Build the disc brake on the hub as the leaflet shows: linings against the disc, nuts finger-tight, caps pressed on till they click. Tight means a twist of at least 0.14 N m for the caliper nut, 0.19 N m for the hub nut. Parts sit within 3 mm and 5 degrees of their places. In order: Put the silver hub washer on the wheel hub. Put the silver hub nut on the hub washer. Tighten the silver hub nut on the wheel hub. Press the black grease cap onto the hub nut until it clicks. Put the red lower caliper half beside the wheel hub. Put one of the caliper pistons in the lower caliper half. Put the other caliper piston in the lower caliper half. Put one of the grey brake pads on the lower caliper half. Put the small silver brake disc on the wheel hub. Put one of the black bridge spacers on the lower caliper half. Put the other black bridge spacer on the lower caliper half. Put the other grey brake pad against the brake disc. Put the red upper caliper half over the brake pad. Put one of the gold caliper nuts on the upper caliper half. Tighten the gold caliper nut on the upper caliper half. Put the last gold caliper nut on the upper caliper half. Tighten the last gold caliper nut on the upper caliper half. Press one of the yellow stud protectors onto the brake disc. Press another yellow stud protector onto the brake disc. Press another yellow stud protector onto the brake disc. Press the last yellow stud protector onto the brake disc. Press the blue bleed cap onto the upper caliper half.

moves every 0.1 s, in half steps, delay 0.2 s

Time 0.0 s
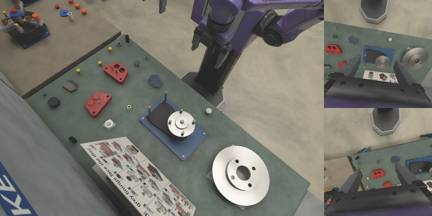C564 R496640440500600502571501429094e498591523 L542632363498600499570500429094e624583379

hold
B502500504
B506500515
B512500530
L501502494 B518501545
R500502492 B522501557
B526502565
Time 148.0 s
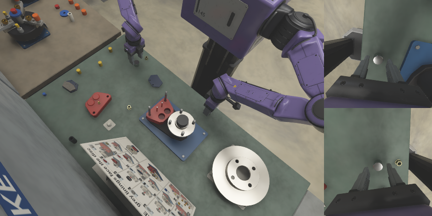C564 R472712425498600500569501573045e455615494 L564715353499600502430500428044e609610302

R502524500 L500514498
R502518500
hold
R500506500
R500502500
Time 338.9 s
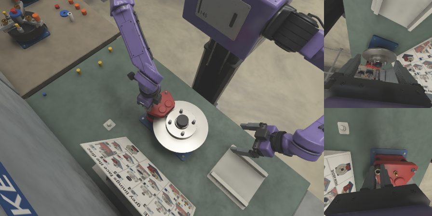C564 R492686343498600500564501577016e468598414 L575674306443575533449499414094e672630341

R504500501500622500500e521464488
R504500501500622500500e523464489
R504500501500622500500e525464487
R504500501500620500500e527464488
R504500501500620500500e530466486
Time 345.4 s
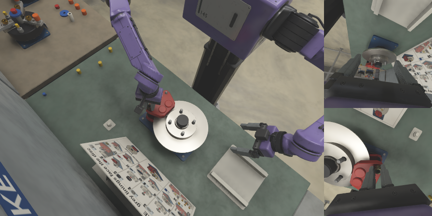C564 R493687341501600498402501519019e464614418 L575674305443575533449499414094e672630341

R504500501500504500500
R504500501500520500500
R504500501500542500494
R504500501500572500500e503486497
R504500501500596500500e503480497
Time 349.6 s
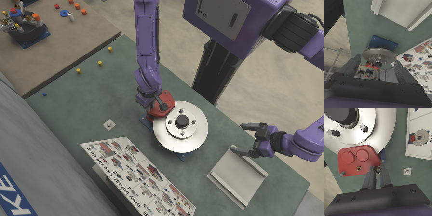C564 R494687341502600500434501425017e493576404 L575674305443575533449499414094e672630341

hold
hold
R498500502500496500500
R498500502500478500500
R498500502500456500500
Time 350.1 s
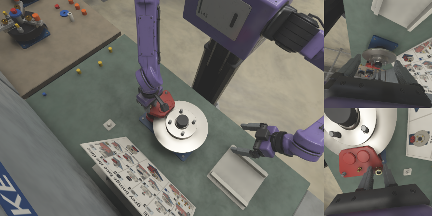C564 R495687341502600500434501425030e493576404 L576674305443575533449499414094e672630341

R500500500500424500500
R500500500500398500500e458520513
R500502500500380500500e451524515
R500500500500374500500e449528517
R498500500500372500500e453530516
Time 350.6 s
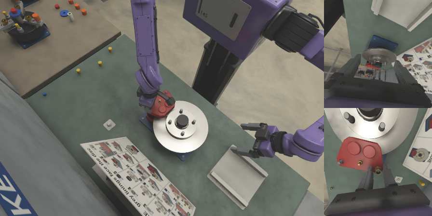C564 R495687342502600501483501401030e487579406 L576674305443575533449499414094e672630341

R498500500500372500500e455532516
R498500500500372500500e457532517
R500498500500372500500e459534517
R500500500500372500500e461534516
R500500502500372500500e463536516
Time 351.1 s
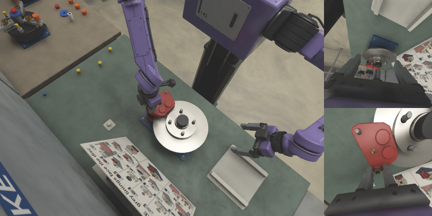C564 R495687343500600502569501428030e478585410 L576674305443575533449499414094e672630341

R500500502500372500500e468536515
R500500500500372500500e470538514
R500500500500370500500e473538512
R500500500500370500500e476538513
R500500500500372500500e479538512
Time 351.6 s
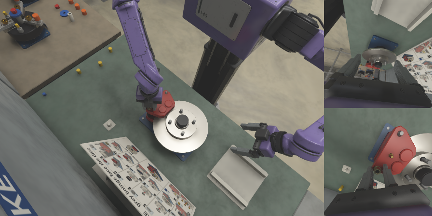C564 R494687343499600501599501513030e471593413 L575674305443575533449499414094e672630341

R500502500500372500500e481538512
R500500500500372500500e481536510
R500502500500370500500e483536511
R500500500500370500500e485534511
R500502502500372500500e485534511
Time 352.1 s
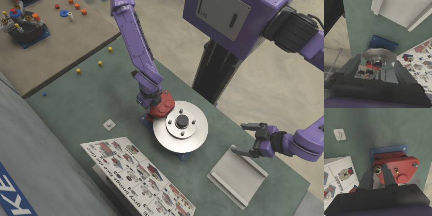C564 R493687343498600500549501587030e467601415 L575674305443575533449499414094e672630341

R500500502500372500500e488534509
R498500502498372500500e488532509
R500500500498370500500e490532508
R500500500500370500500e492532508
R500500500500372500500e494532507
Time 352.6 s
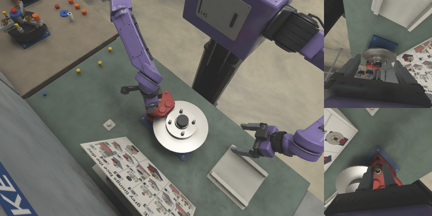C564 R492687342500600498459501591030e465608417 L575674305443575533449499414094e672630341

R500500500500376500500e496532507
R500500500500392500500e497526505
R500500500500414500500e499520504
R500502500500446500500
hold
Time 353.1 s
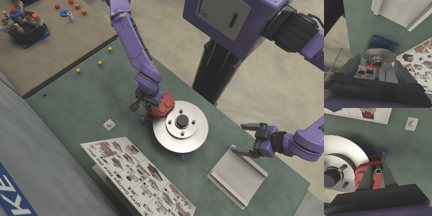C564 R493687341501600499405501530030e464614418 L575674305443575533449499414094e672630341

hold
R500500500500498500494
hold
R502498500500500500494
hold
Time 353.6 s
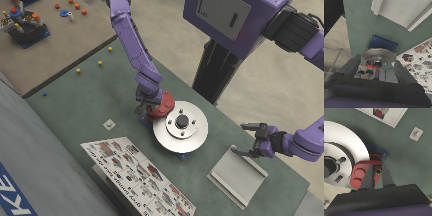C564 R493687341501600499402501519024e464615418 L575674305443575533449499414094e672630341

R504498501500502500494
hold
R504500499498504500500
R504498499498520500500
R504498499498540500500
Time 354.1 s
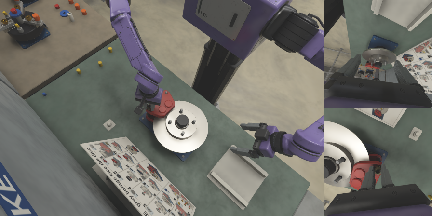C564 R493687341501600499402501520020e464615418 L575674305443575533449499414094e672630341

R504498499500572500500e503484497
R504498499500596498500e503480495
R504498499500612498500e503476495
R504498499500618500500e506472493
R504498501500622500500e506470493
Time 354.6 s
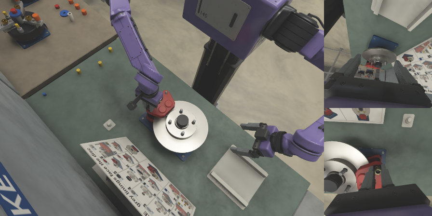C564 R492687341500600498424501564020e464611418 L575674305443575533449499414094e672630341

R504498501500622500500e506468493
R504498501500622500500e508468494
R502498498500622500500e510468492
R502500500500622500500e512466491
R502500500500618500500e512466491
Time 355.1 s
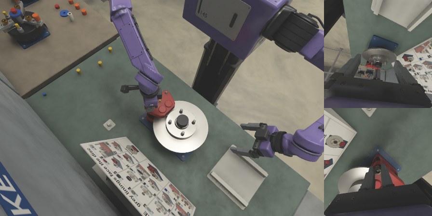C564 R492687342498600499500501600020e466605416 L575674305443575533449499414094e672630341

R502498500500602500500e510470492
R502498500500580498500
R502498502500550498500
hold
R502498502500508500500
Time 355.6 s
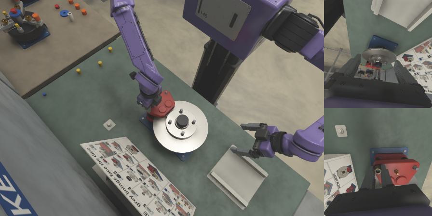C564 R493687343498600500563501578020e468600415 L575674305443575533449499414094e672630341

hold
hold
hold
R502498502500498500515
R502498502500498500509
hold
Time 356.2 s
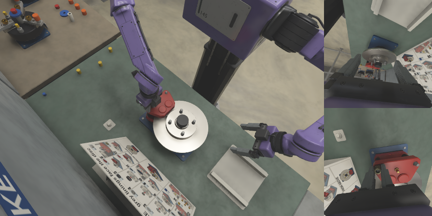C564 R493687343498600500566502575026e468599415 L575674305443575533449499414094e672630341

hold
R498498500
R498494500
R498492500500500500494
hold
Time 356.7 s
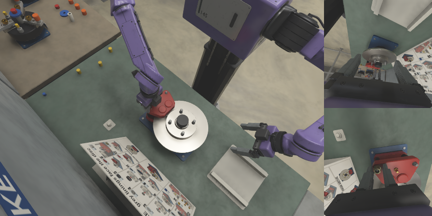C564 R493687343498600500566502575029e468599415 L575674305443575533449499414094e672630341

R500498502500500500494
hold
R502500502500500500494
hold
hold
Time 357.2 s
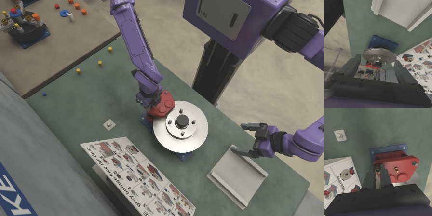C564 R493686343498600499566502575017e468599415 L575674305443575533449499414094e672630341

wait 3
R502500502500514500500
R502500500500532500500
R502500500500554500500e508488494
R502500502500572500500e510484494
R502500502500584500500e512480492
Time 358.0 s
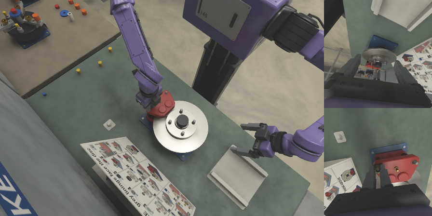C564 R493686343498600500573502568017e468597414 L575674305443575533449499414094e672630341

R502500502500586500500
R502500502500576500500
R502500502500560500500
R502500502500538500500
hold
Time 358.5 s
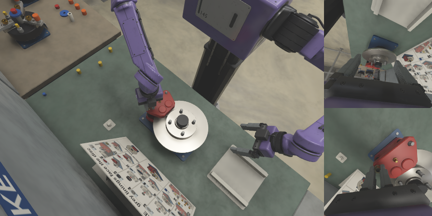C564 R493686343498600500598502519017e471593413 L575674305443575533449499414094e672630341

hold
hold
hold
R503502503500514500500
R503502503500532498500
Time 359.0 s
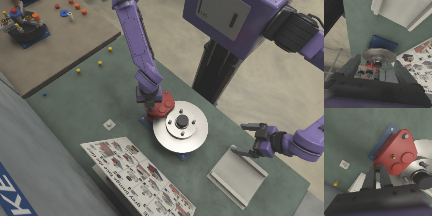C564 R493686343498600501600502507017e472592413 L575674305443575533449499414094e672630341

R503502503500554498500e510490494
R503500503500572498500e514484493
R503500503500584498500e516482491
R503502503500586498500e521478490
R503502503500576498500e519482490
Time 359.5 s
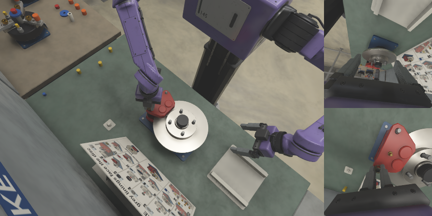C564 R494686343499600501597501475017e474589412 L575674305443575533449499414094e672630341

R503502503500560500500e516486491
R503502503500538500500
hold
hold
hold
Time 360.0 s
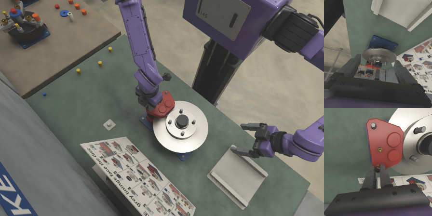C564 R494686343499600501576501435017e477586410 L575674305443575533449499414094e672630341

hold
R503502503500514498500
R503502503500532498500
R503500503500554498500
R504500501500572498500
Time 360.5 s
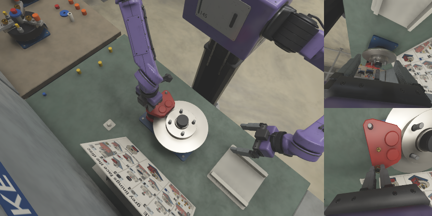C564 R494686343500600501570501429017e477585410 L575674305443575533449499414094e672630341

R504500501500584498500e525480489
R504500501500586500500e527482490
R504500501500576500500e523484491
R504500501500560500500
R504500501500538500504
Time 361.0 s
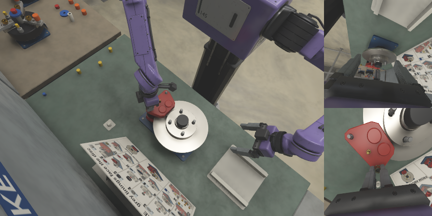C564 R494686342501600501523501403017e482581408 L575674305443575533449499414094e672630341

hold
hold
hold
hold
hold
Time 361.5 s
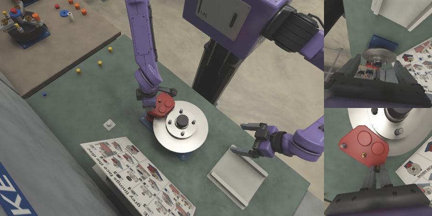C564 R494686342501600501507501400016e484580408 L575674305443575533449499414094e672630341

hold
R504500501500514500500
R504500501500530500500
R504500501500554500500
R504502501500572498500
R504502501500584500500e529486490
R504502501500586500500
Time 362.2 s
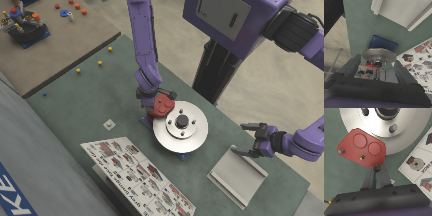C564 R494686342501600501481501402016e487578406 L575674305443575533449499414094e672630341

R504500499500576500500
R504500499500560500500
R504500499500538500500
hold
hold
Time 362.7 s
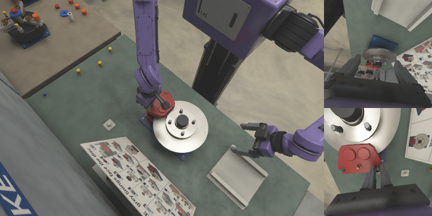C564 R494686341501600500437501423016e493576405 L575674306443575533449499414094e672630341

hold
hold
R504500499500500500515
R504500499500500500513
hold
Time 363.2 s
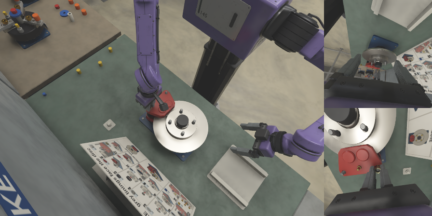C564 R494686341502600500434501425032e493576404 L575674305443575533449499414094e672630341

R500500500
R498500500498488500500
R500500500500468500500
R500500500500440500500
R500500500500410500500e460518511
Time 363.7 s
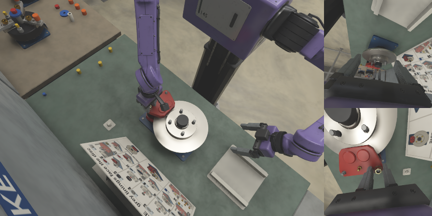C564 R495686341502600500439501421029e493576405 L576674305443575533449499414094e672630341

R498500500500388500500e449524517
R498500502500376500500
R498500502500372500500
R500500500500372500500e453532516
R502500500500372500500e455534516
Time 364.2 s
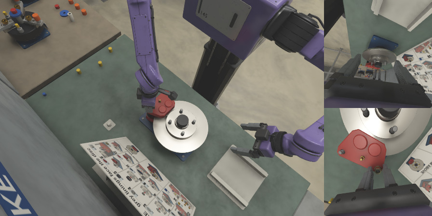C564 R495686342501600501511501401029e484580408 L575674305443575533449499414094e672630341

R502500500500372500500e457536517
R500500500500372500500e461536516
R500500500500372500500e464538514
R500500500500372500500e468538513
R500500502500370500500e470538514
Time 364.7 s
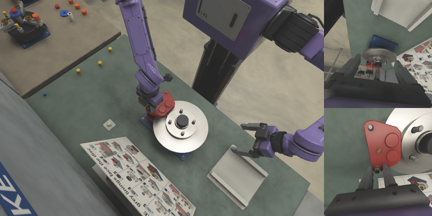C564 R495686343500600501586501450029e475588411 L575674305443575533449499414094e672630341

R500500502500370500500e473538512
R500500502500370500500e475538513
R500500500500372500500e477538511
R500502500500372502500e479538510
R498500500500372502500e481538510
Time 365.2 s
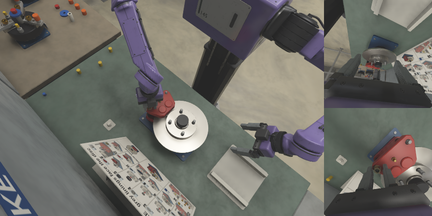C564 R494686343499600501592501540029e469596414 L575674305443575533449499414094e672630341

R498502500500372502500e483536511
R498500500500372500500e486536509
R500500500500372500500e488536509
R500500500500370500500e488534509
R500500500500370500500e490534508
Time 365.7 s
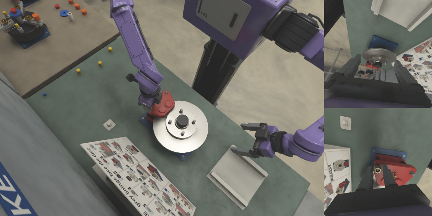C564 R493686342499600499523501597029e466603416 L576674305443575533449499414094e672630341

R500498500500370500500e490532508
R500500500500372500500e492532508
R500500502500372500500e492532508
R500500502500372500500e494532509
R500500500500382500500e496528507
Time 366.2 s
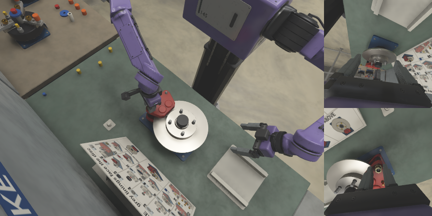C564 R493686341500600498435501576029e464610417 L576674305443575533449499414094e672630341

R500500500498402500500e497522505
R500500500500432500500e499516504
R500500500500462500500
R500500500500484500500
hold
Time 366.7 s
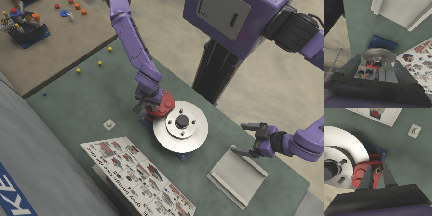C564 R493686341501600499402501521029e464615418 L575674305443575533449499414094e672630341

R500500500500500500494
hold
R500500500500500500494
hold
R502500500500500500494
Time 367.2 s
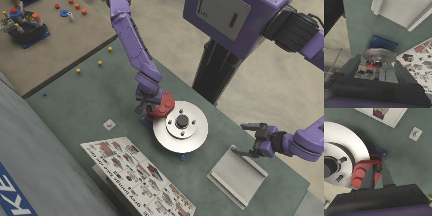C564 R493686341501600499402501519018e464615418 L575674305443575533449499414094e672630341

hold
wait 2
R504500501500510500494
R504500501500528500500
R504500501500552500500
R504500501500580500500e503482497
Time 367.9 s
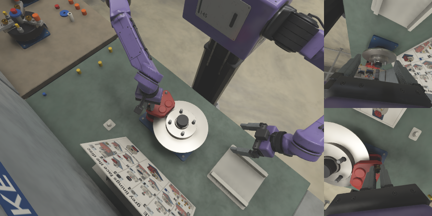C564 R493686341501600499402501522016e464614418 L575674305443575533449499414094e672630341

R504500501498598500500e503480497
R504500501498610500500e501478496
R502500500500612500500e503474495
R502500500500614500500e505472495
R502500502500604498500e503474495
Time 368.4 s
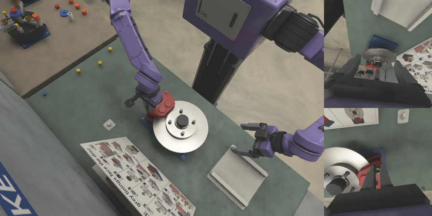C564 R492686341500600498433501574016e464610418 L575674305443575533449499414094e672630341

R502500502500588498500e505478495
R502500502500560500500e503484497
R502500500500534500500
hold
hold
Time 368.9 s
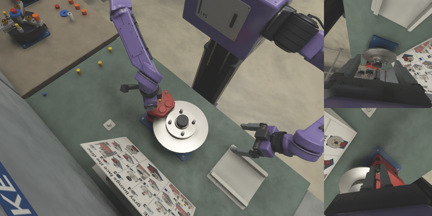C564 R492686342499600498490501599016e465606417 L575674305443575533449499414094e672630341

hold
hold
R502502500500514500500
R502502500500530500500
R504502501500554500500
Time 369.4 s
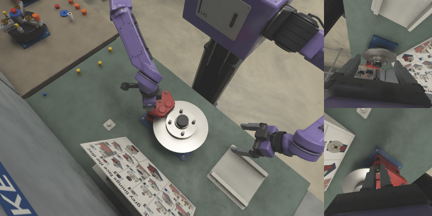C564 R492686342499600499494501600016e465605417 L575674305443575533449499414094e672630341

R504502501500572500500e505482495
R504502501500584500500e507482495
R504502501500586500500e507480495
R504500501500576500500e507480495
R502500500500560500500
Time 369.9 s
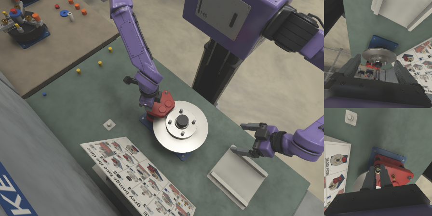C564 R492686343498600499537501593016e467602416 L575674305443575533449499414094e672630341

R502500500500536500500
R502500500500518500500
hold
hold
hold
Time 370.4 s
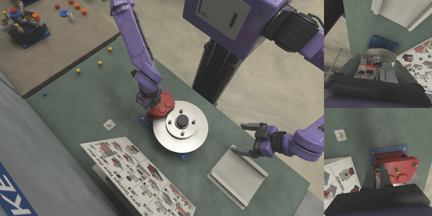C564 R492686343498600500566501576016e467599415 L575674305443575533449499414094e672630341

R502500500500514500500
R502500500500530500500
R504500501500554500500
R504500501500572500500e510482494
R504500501500584500500e512480494
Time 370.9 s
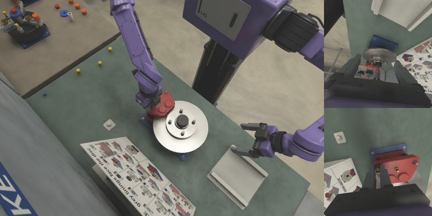C564 R493686343498600500573501568016e468598414 L575674305443575533449499414094e672630341

R504500501500586500500e512480492
R502500500500576500500
R502500500500560500500
R502500500500538500500
hold
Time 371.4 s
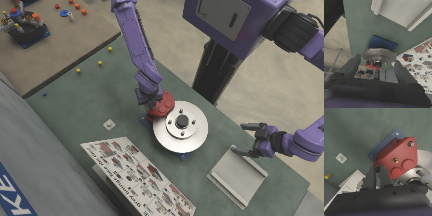C564 R493686343498600501598501519016e471594413 L575674305443575533449499414094e672630341

hold
hold
hold
R502500500500514500500
R502500500500530500500
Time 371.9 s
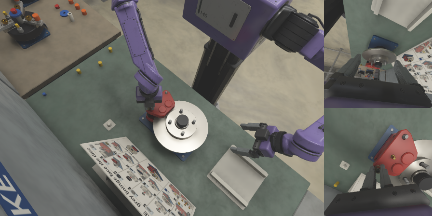C564 R493686343498600501600501506016e471593413 L575674305443575533449499414094e672630341

R502500500500554500500
R502500500500572500500e514482493
R502500500500584500500e516480493
R502500500500586500500e518478492
R502500500500576500500e518480492
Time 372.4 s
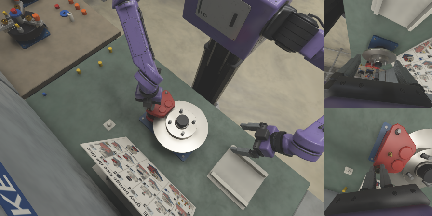C564 R494686343499600502597501475016e474590412 L575674305443575533449499414094e672630341

R502500500500560500500
R502500500500538500500
hold
hold
hold
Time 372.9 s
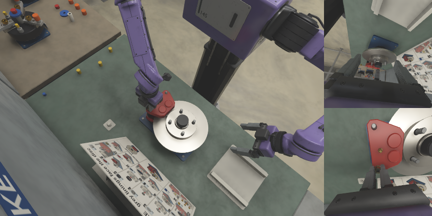C564 R494686343500600502577501436017e476587410 L575674306443575533449499414094e672630341

hold
R502500498500518500500
R502500498500534500500
R502500498500556500500
R502500498500574500504e520482492
R502500498500586500500e525480491
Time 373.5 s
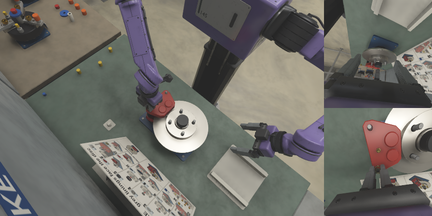C564 R495687343500600502569501427018e478585410 L575674306443575533449499414094e672630341

R502502498500590500504e527478490
R500500498498578500500e525480491
R500500498500560500500e520484492
R498500498500536502500e513492495
R500500500500518500500
